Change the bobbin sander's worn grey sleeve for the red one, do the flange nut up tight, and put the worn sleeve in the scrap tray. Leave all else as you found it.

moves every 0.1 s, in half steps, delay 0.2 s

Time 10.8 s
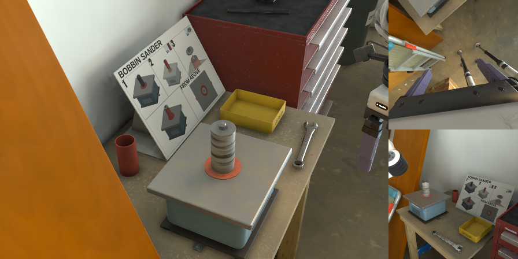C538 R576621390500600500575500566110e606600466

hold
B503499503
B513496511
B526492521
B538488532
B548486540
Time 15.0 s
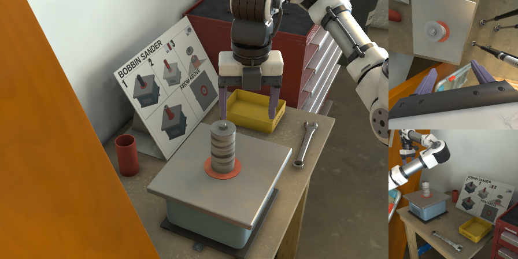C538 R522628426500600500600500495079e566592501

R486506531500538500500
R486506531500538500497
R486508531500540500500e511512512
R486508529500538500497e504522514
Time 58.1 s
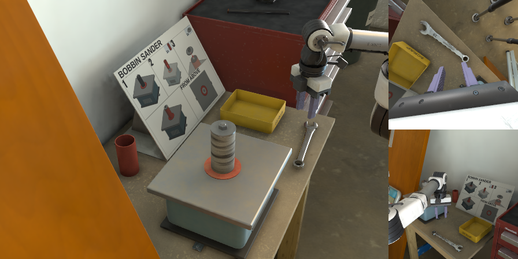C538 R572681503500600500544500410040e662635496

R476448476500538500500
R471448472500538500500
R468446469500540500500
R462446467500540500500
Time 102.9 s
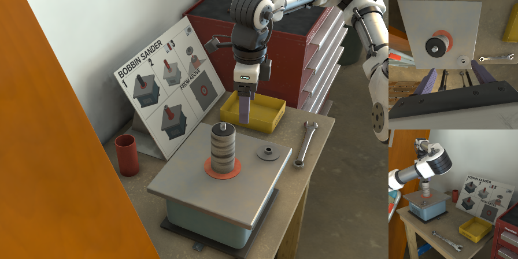C538 R523643452500600500526500597083e591597511

R470520488499522502500
R487512494502512501500
hold
hold
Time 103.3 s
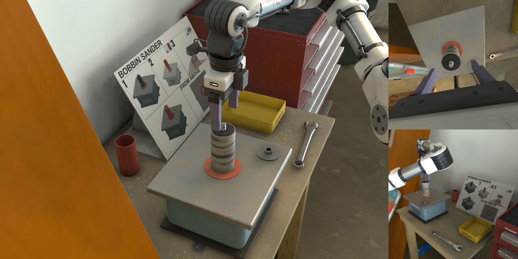C538 R513646448500600500547500589083e579597509

R502500501499500502500
hold
R500500500
R498502499
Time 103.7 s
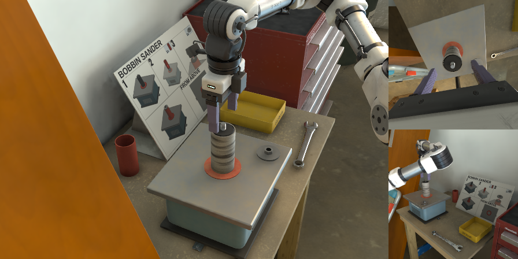C538 R512646448500600500548500588083e579596509

R500514500
R501526498
R501542498
R498552499
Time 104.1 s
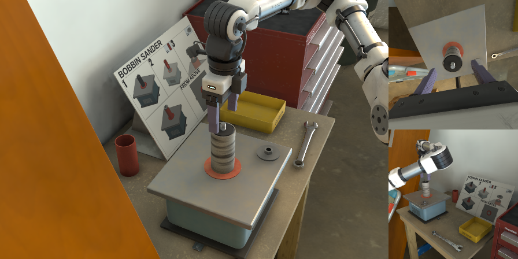C538 R512647448499600500548500588083e579597509

R500558500
R500554500
R501544498
R499532497
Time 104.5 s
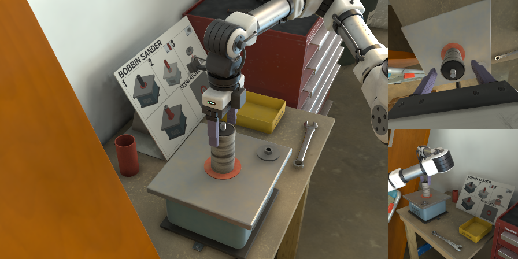C538 R512657448500600500548500588083e578601510

R498516499
R500506500
hold
hold
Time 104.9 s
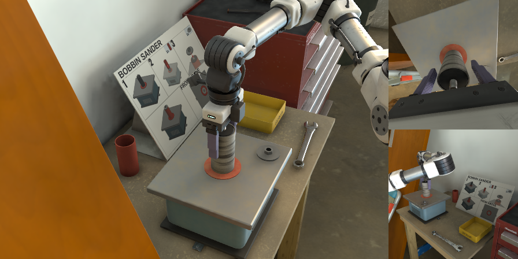C538 R512664448500600500548500588083e577604511

R500500500500500500495
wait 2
R500500500500500500495
hold
R500500500500500500495
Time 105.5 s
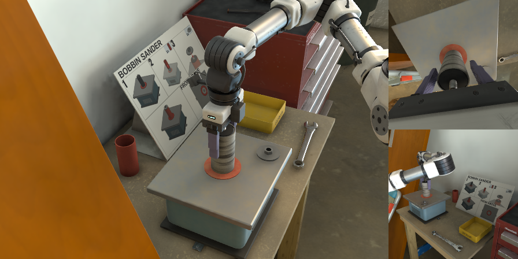C538 R512664448500600500548500588078e577604511

hold
R500498500500500500495
hold
R500500500500500500495
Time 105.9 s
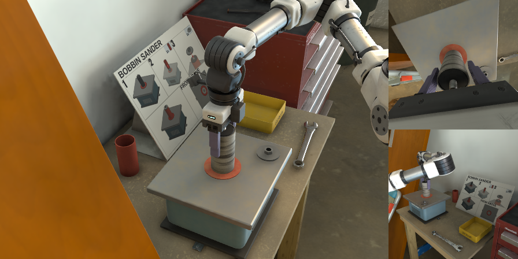C538 R512664448500600500548500588068e577604511

hold
R500500500500500500495
R500500500
R500500500500500500495
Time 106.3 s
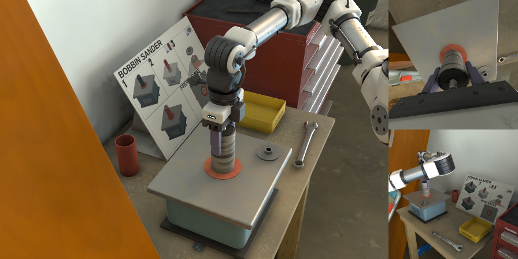C538 R512664448500600500548500588058e577604511

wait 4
R500498500
R500496500
R500494500
R500492500
R500490500
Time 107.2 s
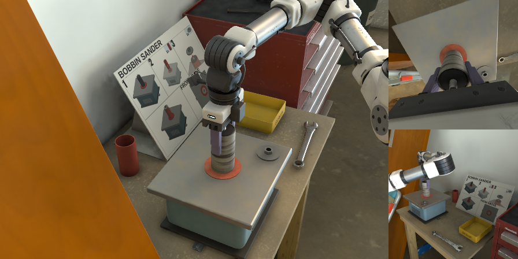C538 R512664448500600500548500588055e577604511

R500490500
R500492500
R500494500
hold
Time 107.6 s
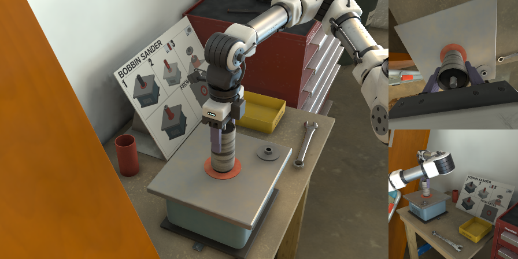C538 R512662448500600500548500588055e577603511

hold
hold
R500476500
R500454500
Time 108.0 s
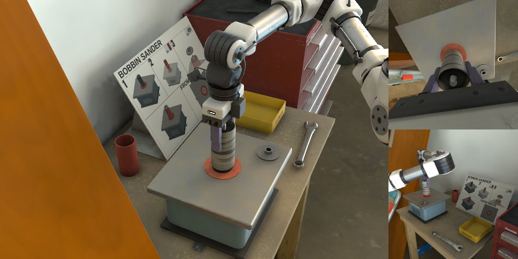C538 R512661448500600500548500588055e577603511

R498442499
R498444499
R498444499
R502444501
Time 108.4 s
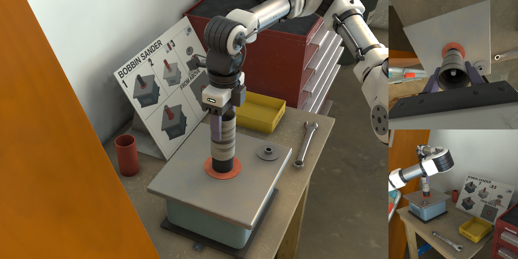C538 R512652448499600500548500588055e578600510

R502442501
R502442501
R503442499
R504446499
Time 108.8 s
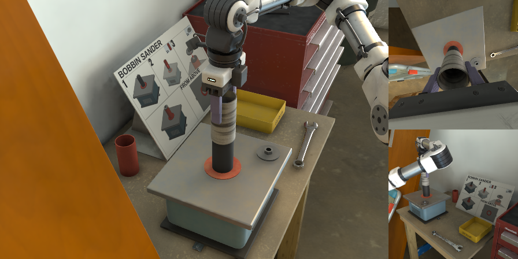C538 R512640448499600500548500588055e579596508

R502466501
hold
hold
R500500500
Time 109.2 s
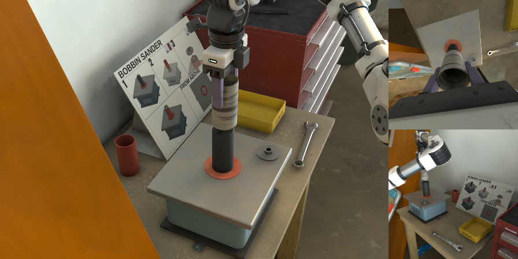C538 R513631448499600500548500588055e579592506

R500496500
R501480503
R501464511
R509468543500504500500
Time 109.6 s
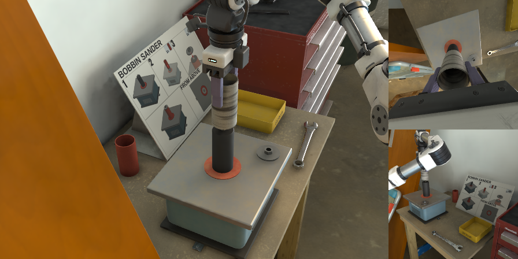C538 R513631448500600500548500588055e579592506

R521482578500508500500e557512518
R530496598498510499500
R533500601501510498500
R529502600501510498500
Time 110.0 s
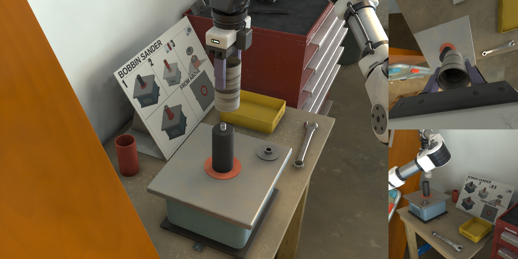C538 R515626459499600500551500586055e585592508

R527504599502510501500e563524514
R529510600500508500500e564518510
R529516600500508500500e570500499
R527522599500508500500e564500497
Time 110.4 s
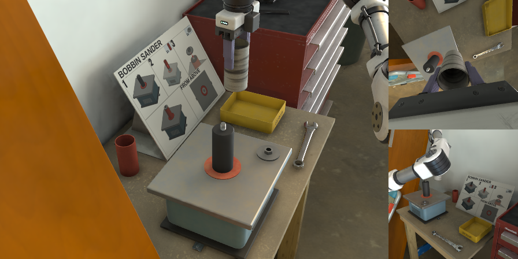C538 R522626480500600500557500582055e599598512

R528528595502508501500
R528536591502508501500
R529544587503506499500e544516499
R527550586501506498500e544502493
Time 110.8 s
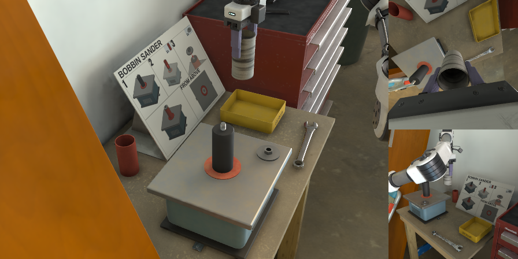C538 R528631500499600499562501579055e612600513

R526554584500506500500
R524558583500506500500
R522562583502506501500
R523564579502506501500
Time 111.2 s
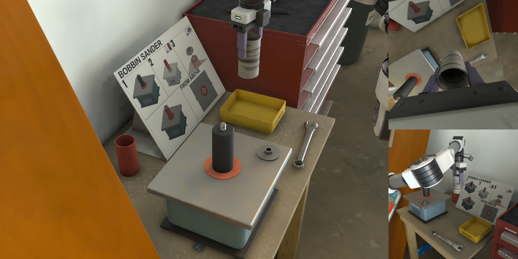C538 R533642518500600499565500576055e620604513

R523564574502506501500
R524568571500506500500
R524572569500506500500
R522576564500506500500
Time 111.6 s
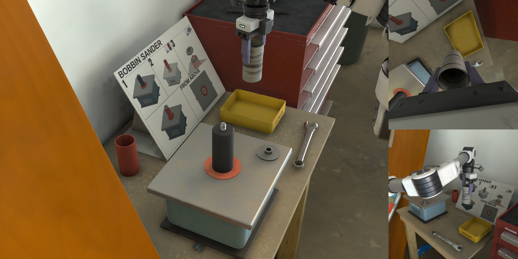C538 R538656534500600500568500573055e624612514

R518580556502506501500
R513590544502506501500
R509596530
R503600516
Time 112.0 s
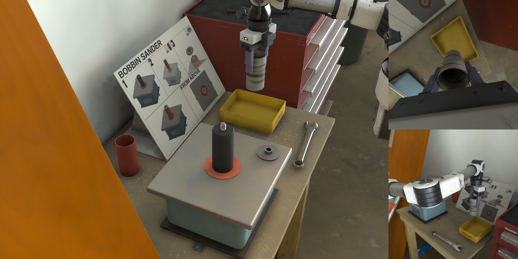C538 R542672547500600500571500570055e626621515

R501598504
R500582500
R501560498
R501530498
